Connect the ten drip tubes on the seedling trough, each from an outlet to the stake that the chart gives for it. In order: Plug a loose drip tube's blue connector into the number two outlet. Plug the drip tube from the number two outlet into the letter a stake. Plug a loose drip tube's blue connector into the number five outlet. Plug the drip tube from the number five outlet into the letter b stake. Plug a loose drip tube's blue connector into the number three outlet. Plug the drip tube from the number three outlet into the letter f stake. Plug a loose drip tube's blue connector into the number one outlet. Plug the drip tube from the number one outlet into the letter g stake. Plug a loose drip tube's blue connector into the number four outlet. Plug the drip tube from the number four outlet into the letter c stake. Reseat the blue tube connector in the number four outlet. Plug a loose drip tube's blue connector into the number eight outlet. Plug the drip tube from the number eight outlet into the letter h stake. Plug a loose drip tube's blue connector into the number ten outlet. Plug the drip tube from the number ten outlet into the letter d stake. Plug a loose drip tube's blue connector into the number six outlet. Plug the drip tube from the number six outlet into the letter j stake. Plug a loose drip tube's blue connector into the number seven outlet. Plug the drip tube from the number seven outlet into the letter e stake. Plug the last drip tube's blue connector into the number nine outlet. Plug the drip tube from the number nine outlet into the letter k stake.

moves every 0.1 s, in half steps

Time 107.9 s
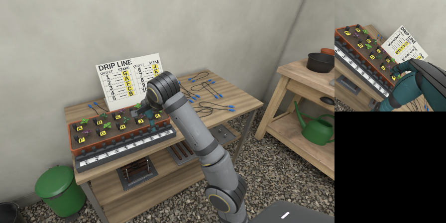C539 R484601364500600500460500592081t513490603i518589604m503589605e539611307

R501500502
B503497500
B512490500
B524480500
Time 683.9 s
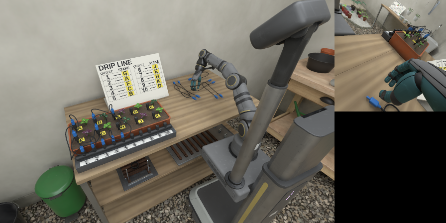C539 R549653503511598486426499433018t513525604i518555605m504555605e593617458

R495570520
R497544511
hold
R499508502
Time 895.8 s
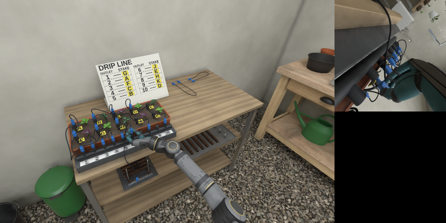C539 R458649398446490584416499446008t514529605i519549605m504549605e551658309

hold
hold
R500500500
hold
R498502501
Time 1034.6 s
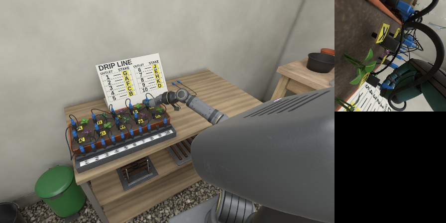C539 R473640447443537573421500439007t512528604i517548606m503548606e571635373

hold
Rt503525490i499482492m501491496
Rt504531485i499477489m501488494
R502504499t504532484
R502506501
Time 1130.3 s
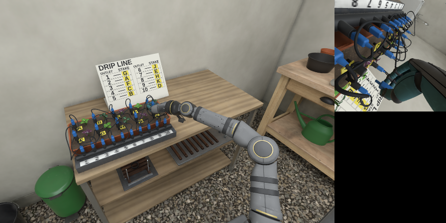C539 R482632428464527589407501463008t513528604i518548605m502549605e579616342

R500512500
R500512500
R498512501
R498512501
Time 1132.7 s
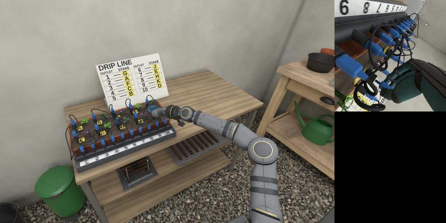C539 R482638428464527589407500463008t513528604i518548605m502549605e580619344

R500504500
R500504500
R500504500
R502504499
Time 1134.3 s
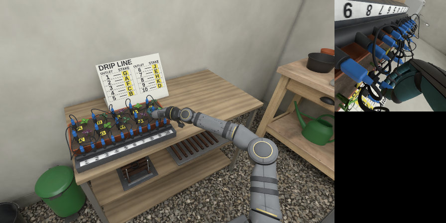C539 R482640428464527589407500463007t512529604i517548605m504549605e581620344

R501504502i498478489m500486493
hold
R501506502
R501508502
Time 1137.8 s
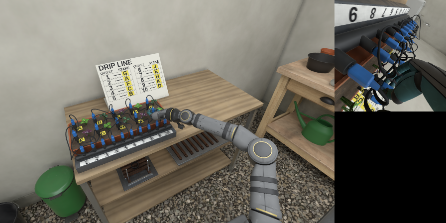C539 R482642428464527589407500463007t510529604i518548605m503549605e581621345

R500502500t500499500i500501500m500501500
Rt500499500i501502500m500502500
R502502499t500499499i500502499m500502499
Rt500498500i500502500m500503500
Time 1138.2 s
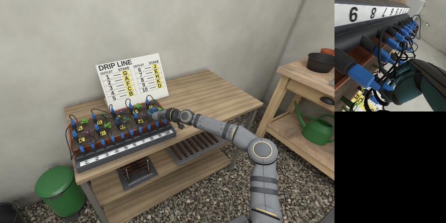C539 R482642428464527589407500463012t509526604i519550605m503551605e581621345

Rt502496500i500505500m500505500
Rt503497500i499504500m500504500
hold
Rt502500501
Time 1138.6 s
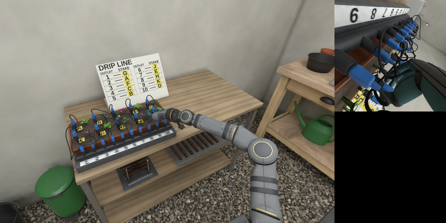C539 R482642428464527589407500463019t512523604i518555605m503555605e581621345

hold
hold
R504494491
R509486481
R515472464
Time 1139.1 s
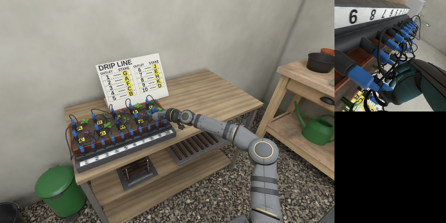C539 R482642427464527589407501463019t512523605i518555605m503555605e582621344

R521458452
R525444443
R525434436t500498500i500502500m500502500
R526430432t500497500i500503500m500503500
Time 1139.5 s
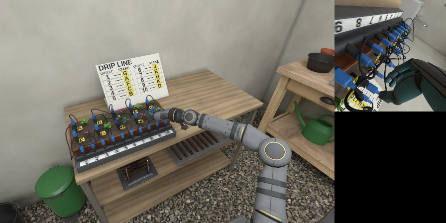C539 R486634419464527590407500463020t512523605i518555605m503556605e587613338

R526432426t500498500i500502500m500502500
R531438420t500494500i500507500m500506500
R534446415t500498500i500502500m500501500
R537452412t500493500i500506500m500506500
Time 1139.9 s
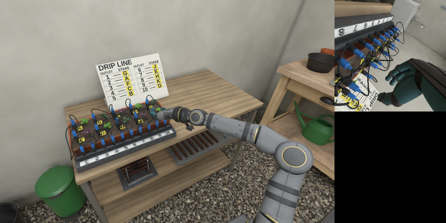C539 R490625408464527590407500463029t512519605i518561605m503561605e592605327

R539456412t500499500i500501500m500501500
R537458412t500494500i500506500m500506500
R535460415t501499500i500501500m500501500
R533460420t501494500i500506500m500506500
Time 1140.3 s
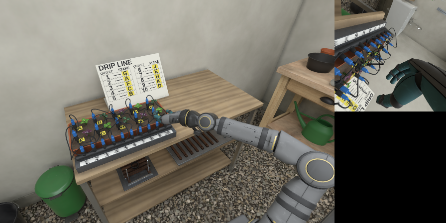C539 R495619396464527590407500463036t512515605i518564605m503564605e598599315

R531462426t500499500i500501500m500501500
R526468438t500493500i500506500m500506500
R521474452t500489500i500510500m500510500
R514484469t500484500i500515500m500515500
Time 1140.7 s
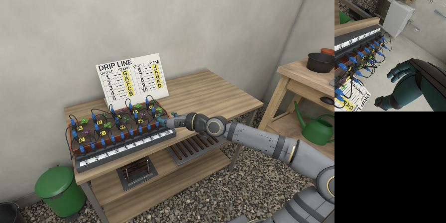C539 R500613384464527590407500463050t513508605i518571605m503571605e602598304

Rt500483499i500514500m500517500
Rt500486498i500511500m500514500
Ri500508498
hold
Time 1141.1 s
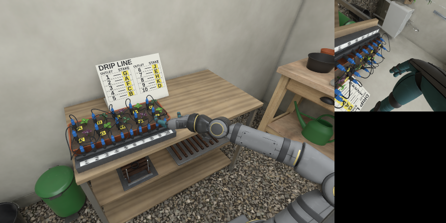C539 R501612382464527589407500463081t513491604i518587605m503589606e603598302

hold
Ri500503499
hold
hold
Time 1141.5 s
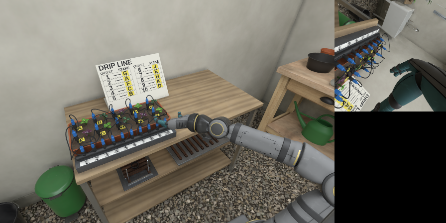C539 R501612382464527589407500463081t513489603i518588605m503589606e603598302

hold
hold
hold
hold
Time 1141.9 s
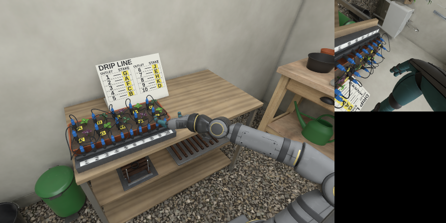C539 R501612382464527589407500463081t513489603i518588605m503589606e603598302

hold
hold
hold
hold
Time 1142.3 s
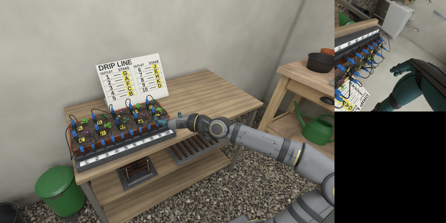C539 R501612382464527589407500463081t513489603i518588605m503589606e603598302

done
